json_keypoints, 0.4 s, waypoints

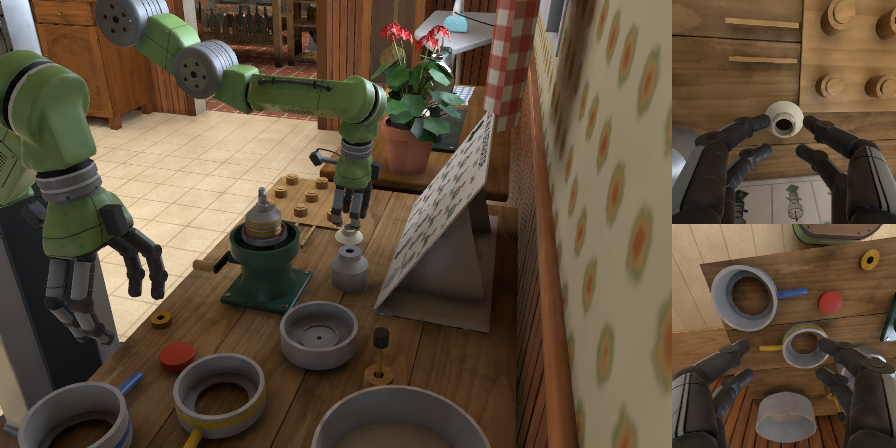R 475 -267 173, 18 1 -98, -6 100 0, 72, tips 18 -44 147, 18 44 147, -18 44 147, -18 -44 147. L 535 279 48, -9 10 -99, -14 98 11, 34, tips 19 27 146, 18 -22 146, -18 -22 146, -18 22 146. Base. Camera 924 -623 574, -37 79 -48, 90 43 1
{"right": {"points": [454.3, -268.5, 291.1, 478.3, -312.7, 172.9, 472.5, -221.4, 173.0], "thumb": [18.4, -43.6, 146.8], "index": [18.4, 43.9, 146.6], "middle": [-18.4, 43.9, 146.6], "ring": [-18.4, -43.8, 146.8]}, "left": {"points": [546.3, 266.8, 166.9, 531.4, 305.3, 51.1, 539.0, 252.5, 45.0], "thumb": [18.5, 27.3, 146.4], "index": [18.4, -22.3, 146.3], "middle": [-18.4, -21.5, 146.3], "ring": [-18.4, 21.8, 146.2]}, "base": [0.0, 0.0, 0.000]}

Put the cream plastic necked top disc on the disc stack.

{"right": {"points": [454.1, -268.3, 291.2, 478.1, -312.6, 173.0, 472.3, -221.2, 173.0], "thumb": [18.4, -43.8, 146.8], "index": [18.4, 43.8, 147.1], "middle": [-18.4, 43.8, 147.1], "ring": [-18.4, -44.1, 147.1]}, "left": {"points": [545.2, 266.7, 161.0, 530.9, 303.8, 45.0, 538.1, 254.1, 39.3], "thumb": [18.5, 23.1, 146.7], "index": [18.4, -23.8, 146.5], "middle": [-18.4, -23.8, 146.5], "ring": [-18.4, 23.2, 146.4]}, "base": [0.0, 0.2, 0.000]}
